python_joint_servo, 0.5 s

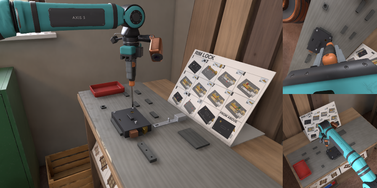R joints -4 9 82 0 90 47, 748 42 209, -1 -1 -100, 69 73 -1, 33. Camera 464 -708 478, 37 84 -41, 92 -40 0
arm.servo_j([-0.062, 0.160, 1.427, -0.005, 1.563, 0.820])
arm.gripper.move(0.033)

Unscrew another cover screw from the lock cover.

arm.servo_j([-0.055, 0.153, 1.446, 0.002, 1.539, -0.051])
arm.gripper.move(0.023)
